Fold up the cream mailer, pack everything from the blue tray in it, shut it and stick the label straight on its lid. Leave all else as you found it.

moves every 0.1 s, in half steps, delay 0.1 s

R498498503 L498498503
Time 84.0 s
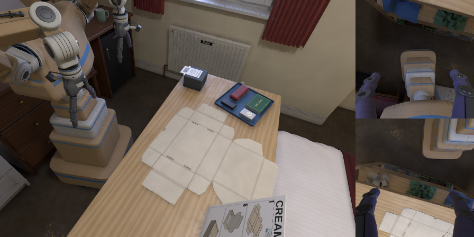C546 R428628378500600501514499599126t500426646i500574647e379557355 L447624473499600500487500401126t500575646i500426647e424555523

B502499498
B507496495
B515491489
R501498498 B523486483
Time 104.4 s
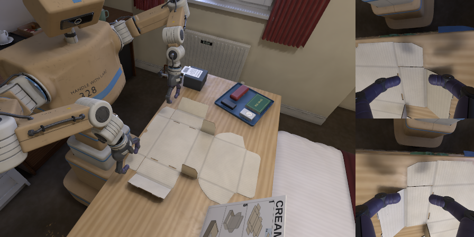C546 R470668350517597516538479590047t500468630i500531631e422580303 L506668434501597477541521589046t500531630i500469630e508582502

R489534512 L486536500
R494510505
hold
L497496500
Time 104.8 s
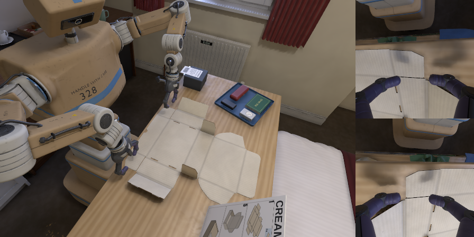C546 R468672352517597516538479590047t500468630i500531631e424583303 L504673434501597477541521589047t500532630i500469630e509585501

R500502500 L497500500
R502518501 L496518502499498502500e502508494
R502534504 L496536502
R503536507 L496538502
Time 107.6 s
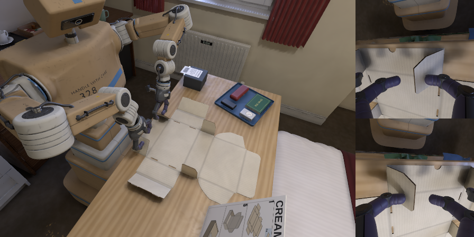C546 R481670378521593529535465587041t500474630i500531631e437584316 L492671407494593465540535585041t500527631i500469630e511586482

R504532518520498489500t500493502 L494530484480502508500t500506502
R502532511515500493500t500495501 L497530490484502506500t500505501
R503520507511500495500 L498520496488500504500
R499478504t500498500 L498480499493500503500t500503500
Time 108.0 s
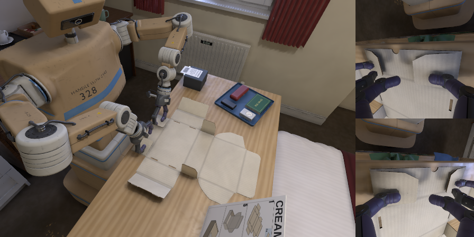C546 R482675381525589538533455583047t500468632i500531631e437591312 L492675405490589455539545580046t500532632i500469630e513593486

R499440504504498498500 L497444500
R498414503 L496416502e487446518
R494410498 L495410511e482442522
R487418481t500501499 L503416524t500498498e482450539
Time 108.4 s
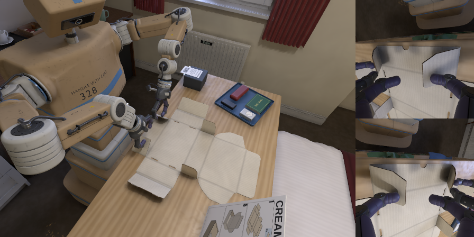C546 R482661381526588541532453582049t500466632i500531631e432584310 L491661405489588453538547579049t500534632i500469630e510585491

R482436463t500502498 L512434538
R486464471 L510462527t500498498
L504484512
R498498499
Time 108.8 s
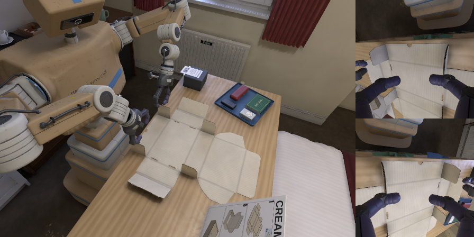C546 R479652376526588541532452582047t500468630i500531631e426580307 L493653410489588453538547579047t500532630i500469630e508580497

hold
hold
hold
R495496494524520517500 L513500478504470522500
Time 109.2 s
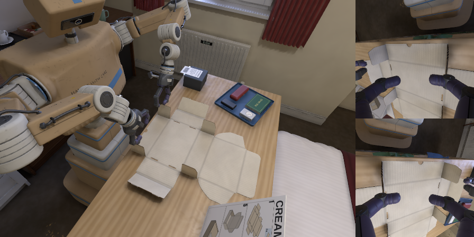C546 R480652376526588541532453582047t500468630i500531631e426580307 L493653410489588453538547579047t500532630i500469630e508580498

R494496488551540536500 L528502454508442545500
R492498480564548545500e454572443 L536504439511428554500
R488498482564548545500e450574450 L534504438511426554500
R486498485563548542500e442574454 L530504440509426553500
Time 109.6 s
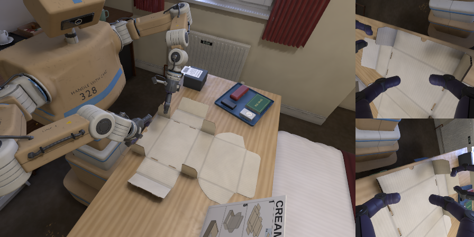C546 R478652373519573566567442545047t500468630i500531631e417592296 L500653399480586452482545588047t500532630i500469630e511586489

R485498487565548543500e437578461 L529504442509424553500
R486500488563548542500e438580466 L529504445507426552500
R486500488564548545500 L530508443507426552500
R485502490564548545500 L526508445509430550500
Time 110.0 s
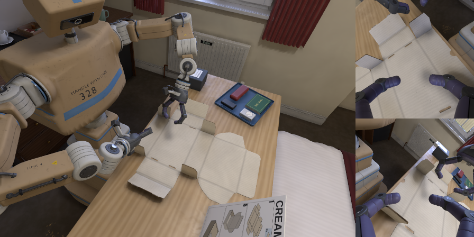C546 R476651371527545585591459493047t500468630i500531631e404608289 L507655387475580446427521565047t500532630i500469630e512593481

R487502491560546540500 L524504453508436547500
R491500496537528524500 L514502473505460528500
R496498499516512509500
hold
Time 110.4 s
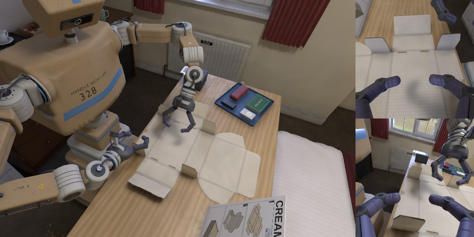C546 R474651369539527588592483464047t500468630i500531631e394616288 L511656380474577442408500540047t500532630i500469630e513598476

L498498503498500499500
hold
hold
R499498504
hold
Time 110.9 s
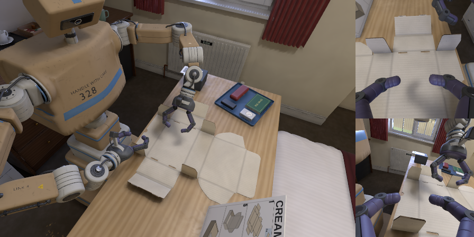C546 R474651369539527588592483464047t500468630i500531631e394616288 L511656380475577442408500540047t500532630i500469630e513598476

R499498504
R499498504
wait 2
Lt500501502i500498502
Lt500509510i500489510
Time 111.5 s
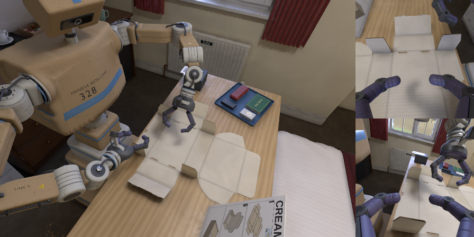C546 R475651370539527588592483464047t500468630i500531631e394617288 L511656380475577442408500540047t500532630i500468631e513598476

Lt500523516i500474516
Lt500532514i500468514
Lt500528507i500473507
Lt500518501
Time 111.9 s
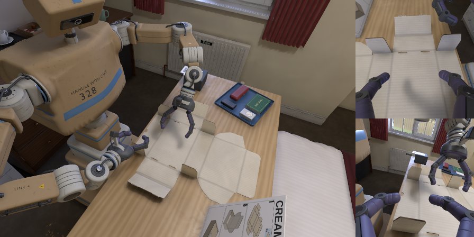C546 R475651370539527588592483464047t500468630i500531631e394617288 L511656380475577442408500540112t500564647i500435647e513598476

Lt500511499i500491500
hold
Li500497499
hold
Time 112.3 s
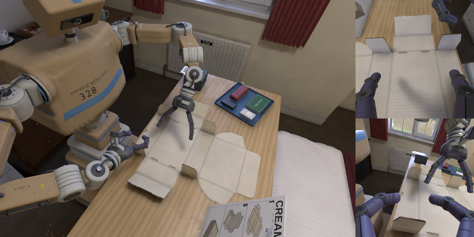C546 R475651370539527588592483464047t500468630i500531631e394617288 L511656380475577442408500540126t500575646i500427647e513598476

Rt500497502i500503502
Rt500485507i500519509 Li500499500
Rt500457507i500546509
Rt500443498i500562498
Rt500451491i500553489
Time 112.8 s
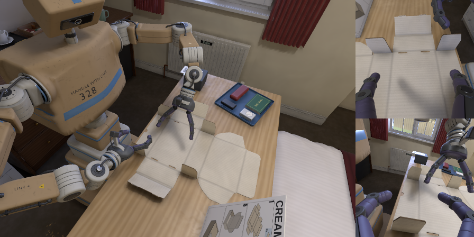C546 R475651370539527588592483464126t500429639i500572641e394617288 L511656380475577442408500540126t500575646i500426646e513598476

Rt500472489
Rt500487493
Rt500494496
hold
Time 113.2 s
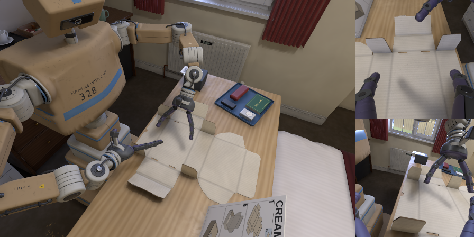C546 R475651370539527588592483464126t500399627i500602629e394617288 L511656380475577442408500540126t500575646i500426647e513598476

R498506503t500512510i500487508 L498510496t500488500i500512500
R496524502 L494534481500498500500
R495540504500498500500t500512510 L490556469t500489499i500511499
R495546504t500511508i500491505 L490562466t500493499i500510499
R494548501t500511507i500486509 L490562473t500494500i500511500e493534465
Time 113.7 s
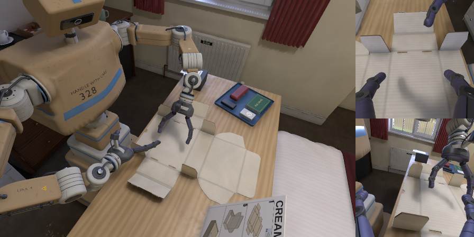C546 R474658370538527588592483465126t500412637i500590637e395620288 L510665375475577442408500539107t500562646i500439647e512605470

R496548499t500511507i500487508 L489558480497498500500t500494500i500512500e495532477
R498544499t500510505i500488507 L492548487t500494500i500512500
R504544498t500508503i500488504e520516507 L497542498t500493500i500512500
R511528495t500507501i500489502 L499524502t500493500i500512500
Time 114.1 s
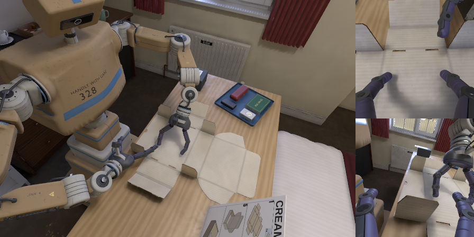C546 R474668369538526588592483465126t500425645i500576645e397624289 L508677370475577441408499539085t500554646i500453646e511610466

R519510494t500505500i500487501 Lt500492500i500512500
R524490490501500498500t500504500i500488500 L497514508503500500500t500490500
R528466488502498494500t500509500i500489500 Lt500488500
R538450485505498489500t500510500i500489500 Lt500487500
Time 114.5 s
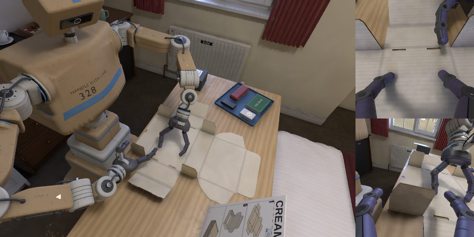C546 R478669367538525589592482465111t500432646i500560647e400624290 L508677370475576440408501539080t500551646i500454646e511611467

R551442480507498483500t500509500i500490500 Lt500487500
R566450476508498481500t500501500i500496500 L498514506t500488500
R581462469507498480500t500499501 Lt500489500i500501500
R582482470507496483500t500507502i500492500 Lt500497500i500508500
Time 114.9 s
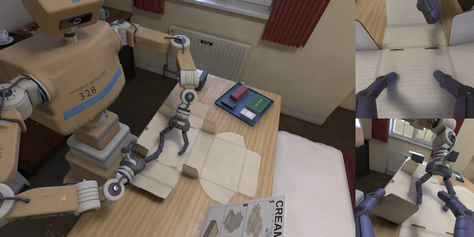C546 R488659363538516591591474466100t500434645i500551647e407624292 L508677370475576440408500539064t500540646i500460646e511611467

R580506466508498489500t500520503i500478499 Lt500488499i500523497
R564524472506500499500t500534502i500462494 Lt500480496i500537491
R536532484504502512500t500531498i500466492 Lt500476494i500539488
R513516495502506518500t500497498i500517501 Lt500476495i500523493
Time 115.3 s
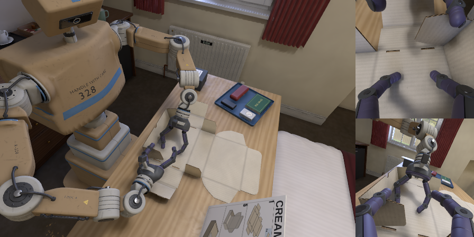C546 R503658357536510593591475467049t500459647i500525645e419627298 L508677371474576441408499539034t500534645i500483642e511611466

R508490496499510519500t500487498 Lt500505502i500477507
R508472496497512518500t500481499 Lt500515505
R510468493498512520500t500489499 Lt500520505
R531476488497512525500t500493499 Lt500520504i500484503
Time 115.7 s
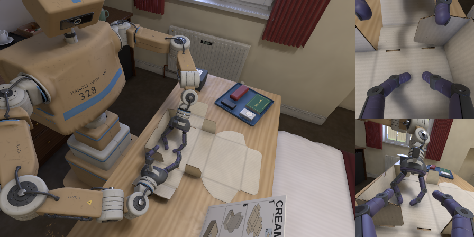C546 R505657356540515591592487462078t500450645i500545647e418625297 L509677370475576440408499539025t500523643i500481644e511611466

R567490479495516528500t500498500 Lt500520504i500486503
R582506477496516527500t500504501 Lt500519503i500488502
R570516481496512519500t500506502 Lt500517503i500489502
R553522484497508515500t500505501 Lt500516502i500490501
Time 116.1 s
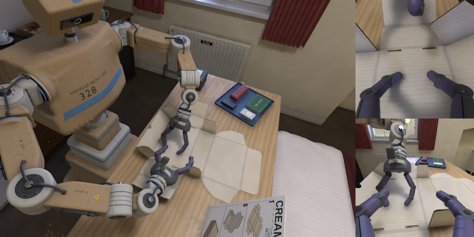C546 R518656351545525586588505452086t500447645i500549647e429620303 L509677370475576440408500538048t500532646i500467646e511610467

R550522484496508512500 Lt500516501
R540538489496506512500
R521568495495504514500 Li500495501
R502568501495502511500 Lt500509501
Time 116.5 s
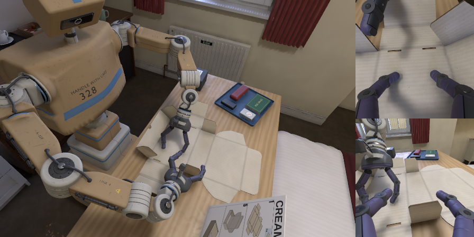C546 R528664348546531583585513449082t500450646i500549647e441622316 L509677370475576440408500538060t500540646i500463646e511610467

R486538510495500507500 Lt500507501i500497501
R474498513500500503500 Lt500506501
R465466515506502502500 Lt500505501i500498501
R455446519515502503500 Lt500504500
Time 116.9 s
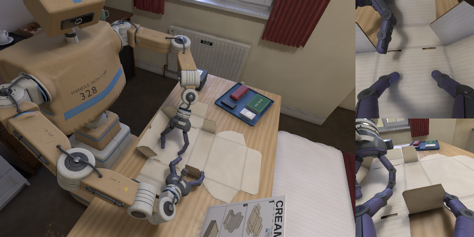C546 R525670349545534583584516448088t500450646i500555646e437623312 L509677370475576440408500539060t500540647i500464647e511610467

R439438523524500505500i500492500 Lt500502500i500498501
R424444527530498506500i500489501 Lt500500501
R416460529531496505500i500487501 Lt500497500
R413480529530496506500i500486501 Lt500495500
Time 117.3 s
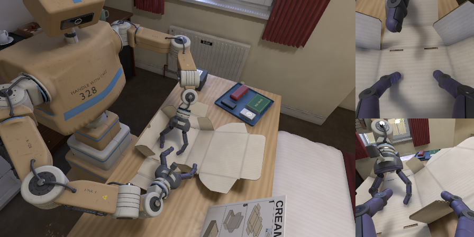C546 R514658353545522587583526451090t500450646i500557646e422627300 L508677370474576440408500540060t500543647i500466647e511610467

R417500527526494508500i500486501 Lt500494500
R438510522519494508500i500488501 Lt500493500
R469508512511496505500 Lt500492500i500498501
Ri500496500 Lt500491500
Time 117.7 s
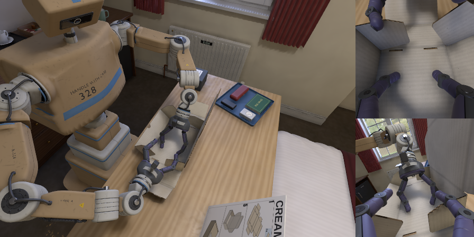C546 R500657358541511590584535458077t500450646i500544647e412633297 L508677371474576440408500539060t500541647i500465647e511611467

R498502503i500499500 Lt500490499
Ri500502500 Lt500489499i500499501
Ri500504500 Lt500489499
Ri500505500 Lt500491499i500499501
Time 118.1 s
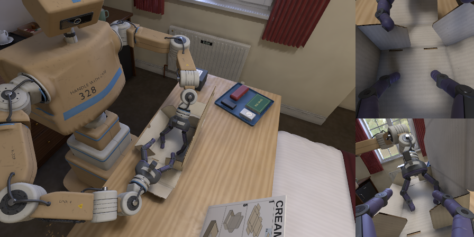C546 R500657358541510591584536458075t500450646i500542647e412633297 L508677370475576440408500539055t500536646i500465647e511611467

Ri500506500 Lt500491499
Ri500507500 Li500500501
Ri500508499
Ri500509499
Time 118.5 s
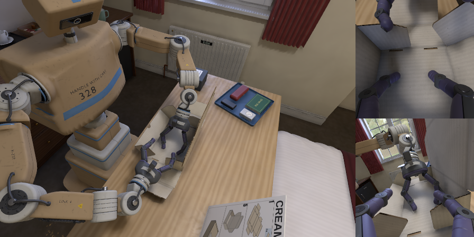C546 R499657358541510591584535458078t500450646i500544647e412633297 L508677370475576440408500539051t500533646i500465647e511611467

R495502504500500500500t500494500i500516499 Li500500501
R487502508500498493500t500482500i500530497
R479504512498498486500t500473498i500541492 Lt500495500i500501501
R475510514495498479500t500471493i500550480
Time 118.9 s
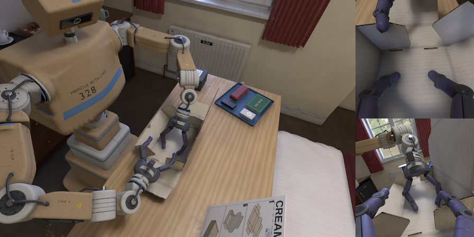C546 R497656359541508591586529459116t500433646i500566647e410634297 L508677370475576440408500539051t500533646i500465647e511611467

R477516515493496475500t500480493i500543476
R483522517492496473500t500490494i500531477 Lt500496500
R493526517493496475500t500496498
R501524508493496478500t500497498i500505494 Li500501501
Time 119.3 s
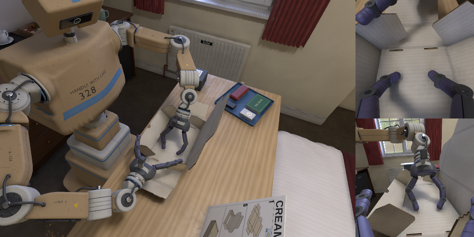C546 R494659362540506591591509459126t500414639i500605626e408635296 L508677370475576440408500539051t500533646i500465647e511611467

R510518500496498485500t500499499i500500499
R520508492i500498501 Lt500497499
R526500491502500504500t500504502i500504496
R529502491t500509505i500497503
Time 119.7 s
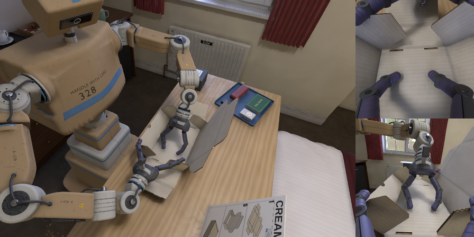C546 R497660361540505592592498460126t500412637i500600630e411636298 L508677370475576440408500539051t500534646i500466647e511611467

R522504493t500508505i500495504 Li500501500
R512504496501500506500
Rt500505502i500493505
Rt500505502i500493505 Lt500497500
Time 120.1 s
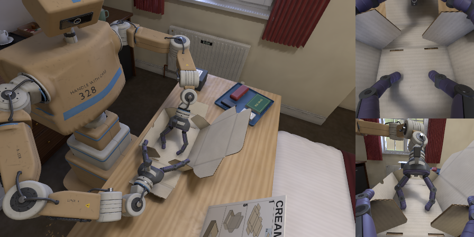C546 R501660359540505592592500460126t500418641i500598632e415635299 L508677370475576440408501539051t500534646i500466646e511611467

R498506503t500506503i500492506
Rt500505503i500492506
Rt500506503i500491506
Rt500502500i500491505 Li500501501
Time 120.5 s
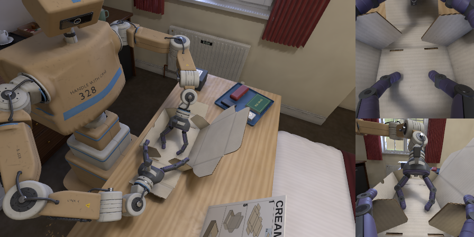C546 R501660359540505592592500460126t500423644i500593636e415635299 L508677370475576440408500539051t500534646i500466646e511611467

Rt500502500i500490505
Rt500503500i500482507
Rt500504502i500482507 Lt500498501
Rt500502501i500487505
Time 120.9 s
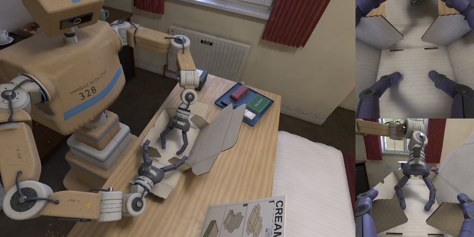C546 R501660359540505592592500460126t500425643i500579642e415635299 L508677370475576440408501539051t500534646i500466647e511611467

Rt500498500i500498501
Rt500495498i500500501 Lt500498500
Rt500494497i500503500
Rt500495497i500502499
